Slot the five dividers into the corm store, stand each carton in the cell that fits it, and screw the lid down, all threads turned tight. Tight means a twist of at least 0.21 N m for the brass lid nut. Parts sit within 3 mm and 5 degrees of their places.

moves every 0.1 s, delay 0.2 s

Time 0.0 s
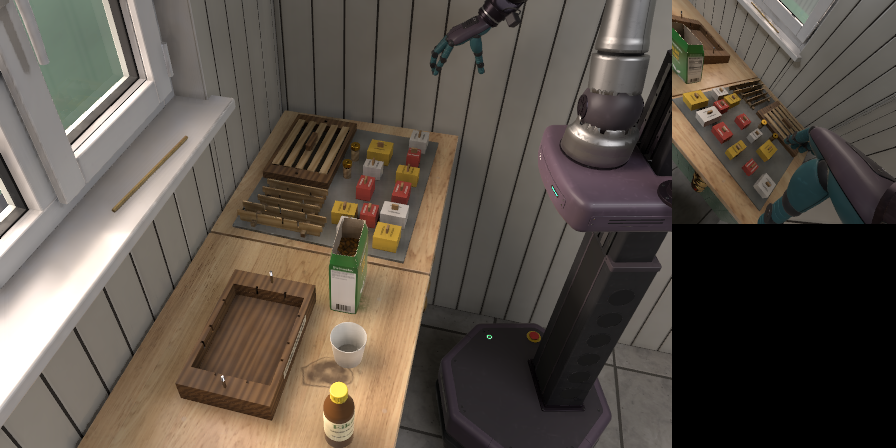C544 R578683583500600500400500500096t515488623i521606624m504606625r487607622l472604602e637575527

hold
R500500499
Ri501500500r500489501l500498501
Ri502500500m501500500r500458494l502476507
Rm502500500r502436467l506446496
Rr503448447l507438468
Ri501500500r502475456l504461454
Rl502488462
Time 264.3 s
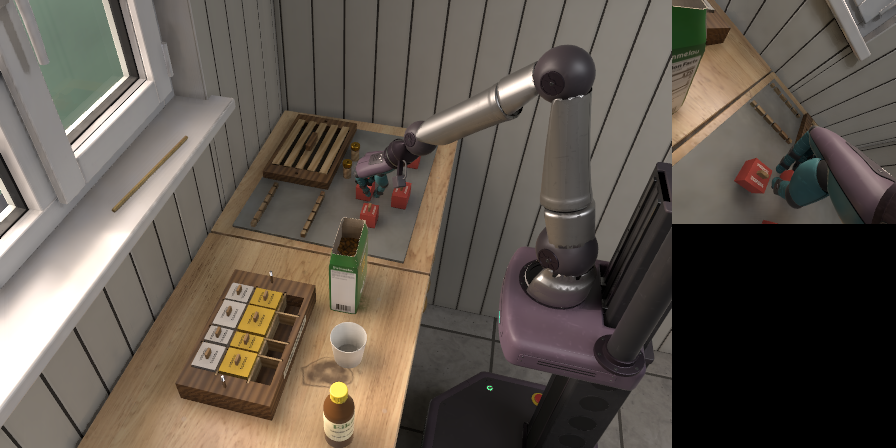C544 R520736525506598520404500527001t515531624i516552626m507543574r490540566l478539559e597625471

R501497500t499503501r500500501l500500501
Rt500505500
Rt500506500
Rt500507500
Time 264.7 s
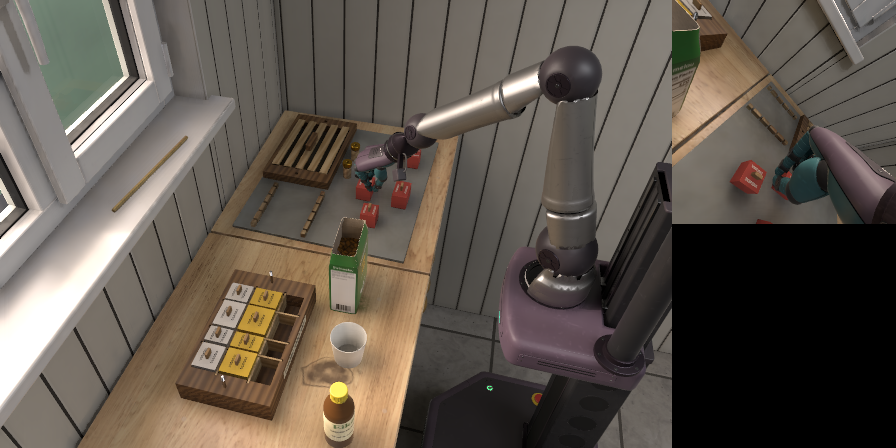C544 R520731525506598520404500527000t515535625i517547624m506543574r490540566l479539559e598624468

Rt501503499
Rt501503499
hold
Rt501507498i501497499m500500499
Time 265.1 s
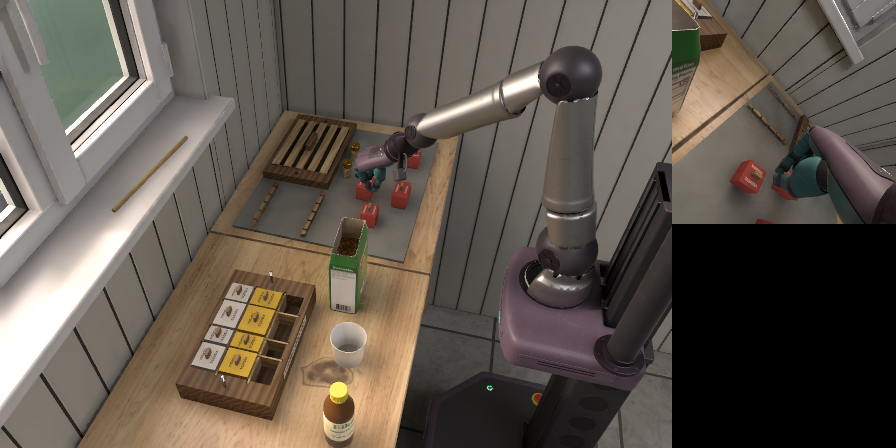C544 R520731525506598520404500527000t515538625i517549625m507543574r490540566l479539560e598624468

Rt501508498m500500498r500500498l500500499
Rl500500498
Rt500507498m500500498r500500498
Rt501505498i500498499
hold
Rt501506498
Rt501510497i501495498m500500499r500501499l501500499
Rt501511497i501495498m500500497r500501498l501501498
Rr500500497
Rt501510497m500500497r500500497l500500498
Rt501508498i500497499l500500499
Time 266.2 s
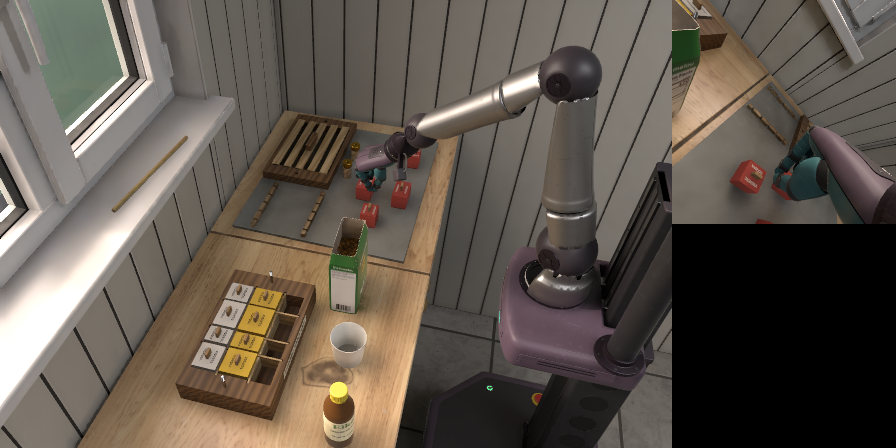C544 R520731525506598520404500527000t515538625i518547624m507543571r490541563l479540557e598624468

Rm500501500r500501500
Rm500500501r500500501
Rt501507498i500498499m500500502l500500501
Rt501506498r500500502
Rm500500502l500499502
hold
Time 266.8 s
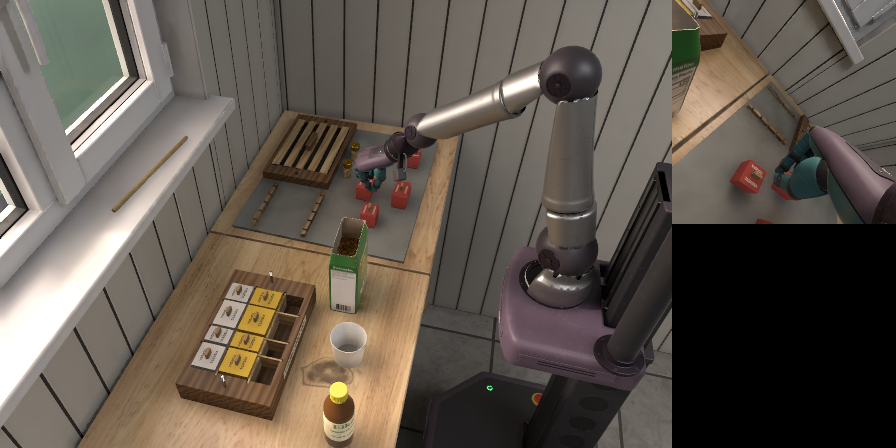C544 R520731525506598520404500527000t514538625i517549625m507544569r490541561l479540555e598624468

Rt501508498i500497499
Rt501509498m500500499l501500500
Rr500500499l501501499
Rt501506498i500498499
Rt501503499i500499500m500500501r500500501l500500501
Ri500499500m500500502
Rt501506498i500498499
Rt501511497i501493498m499500500r499500500l500500499
Rt502514496i502489496m500500497r500500497l500500498
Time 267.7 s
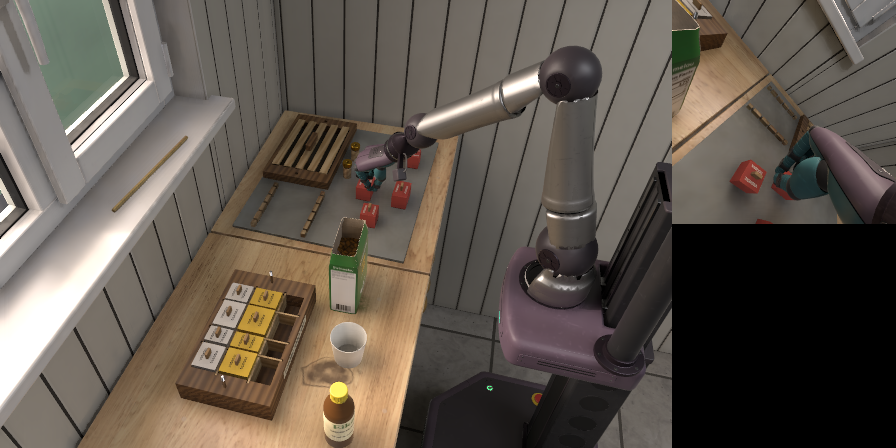C544 R520731525506598520404500527000t514538625i517549625m507543571r490541563l479540557e598624468

R501502500t502512496i502490496r500500498
R501507500t502504498i501497499m501500500r500500499l501500500
R500514499t501495499i498511501m500500504r500500502l500500502
R500522499t501492500i497515502m500500505r500499503l501499503
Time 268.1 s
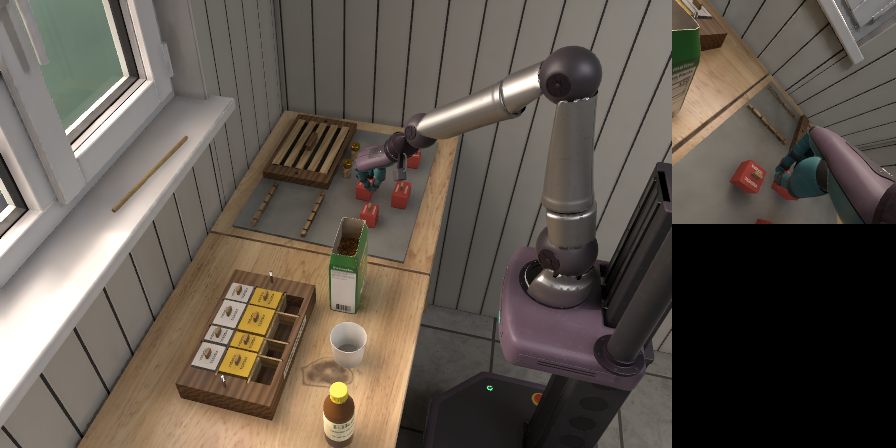C544 R520731525506598520404500527000t514540624i517550625m506543569r490541562l478540556e598624468

R500526499i498514501r500499503
R501528500i498512500r500500502l500500502
R501525500i499507499
R501521499t500499500i500502499r500500501
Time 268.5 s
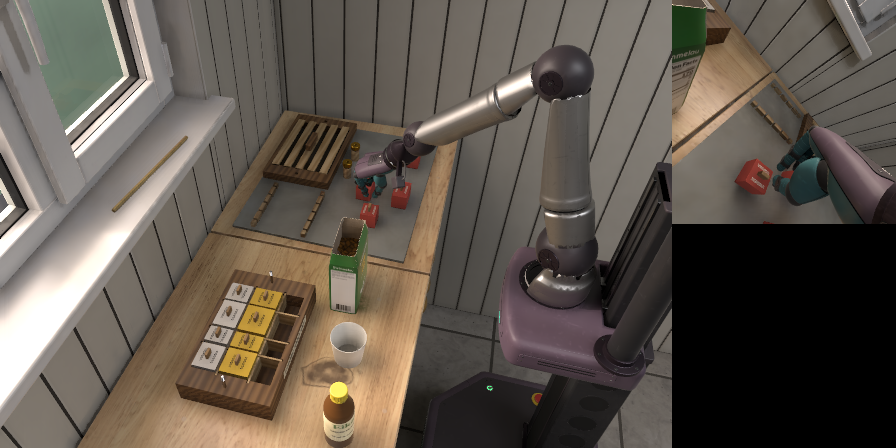C544 R520737525506598520404500527003t515533624i515559627m507543574r490540565l479539559e596625473

R501516499
R501510499
hold
hold
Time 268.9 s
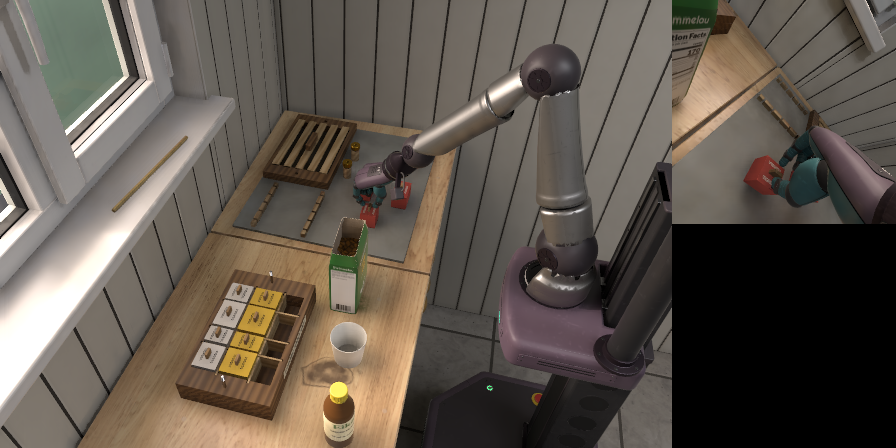C544 R520745525506598520404500527007t515531624i515564626m507544574r490540566l478539560e594628478

Rt500506500i501494500
hold
Ri500494500
Rt500505500i500494500
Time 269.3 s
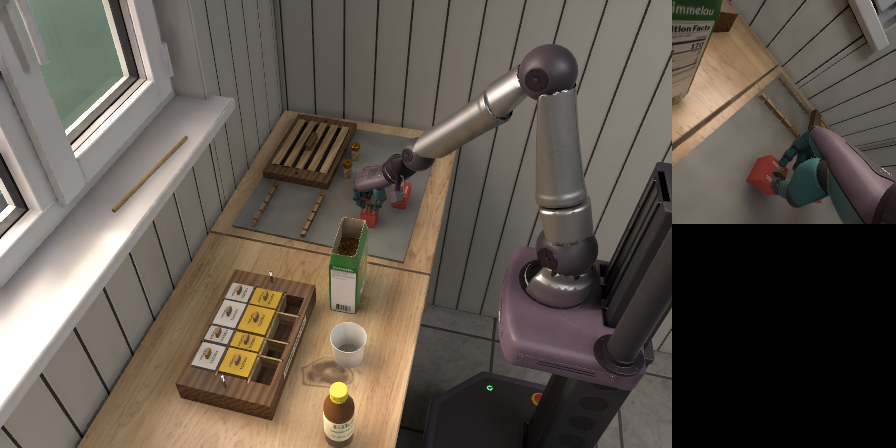C544 R520747525506598520404500527006t515532625i516562626m507544574r490540566l478539560e593628480

Rt500505500i501494500
Rt500501500i501494500
Rt500504498i501495498
Rt501509496i501491496m500500497r500500498l501500498
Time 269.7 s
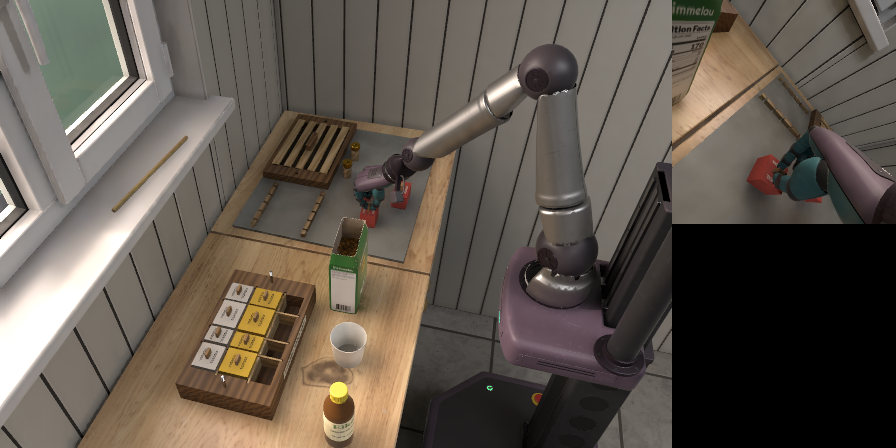C544 R520747525506598520404500527000t515537625i516556626m507544574r490540566l478539560e593628480

Rt502514495i502491496r500500497
Rt502515495i502493496m500500497l501500497
R501498500t502514496i501494497m500500497r500500497l501500497
R501497500i501492496m500500497r500500497
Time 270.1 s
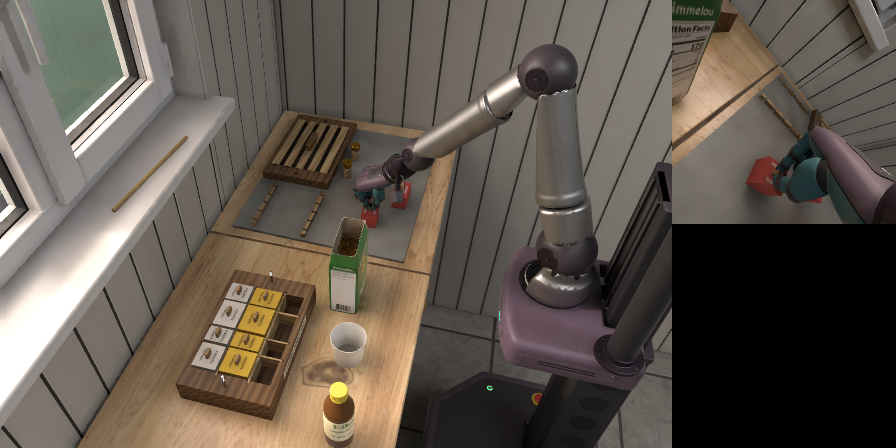C544 R520747525506598520404500527000t515536625i517551625m507544572r490540564l479539558e593628480

R501493500m500500497r500500497l500500498
R501486500t501510496i501488495m500500497r500500497l500500498
R502477500
R502467500m500500497r500501497l500501498
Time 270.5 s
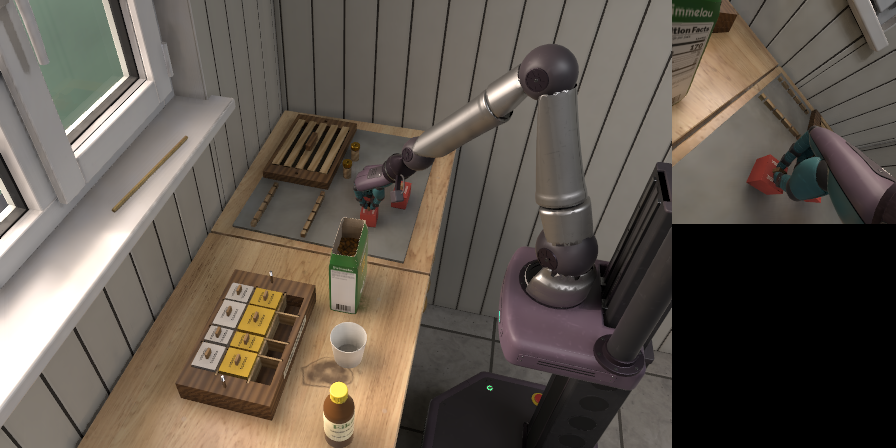C544 R520746525506598520404500527000t515539624i517555626m507544568r490540561l479539555e593628479

R502462500
R501464500
R501473500i502490496m500501498r499501499l500501498
R501484500
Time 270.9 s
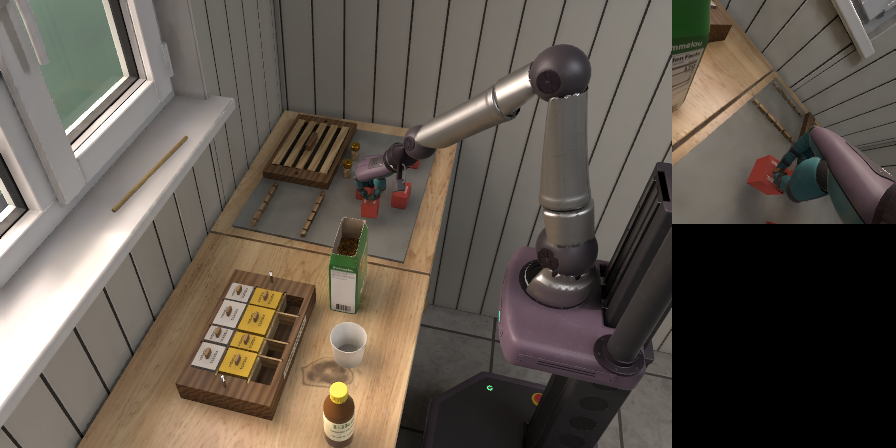C544 R520737525506598520404500527000t515538624i516554625m507544565r491540558l479540553e597625472

hold
R501498500t502511497r500501499l500501499
hold
hold
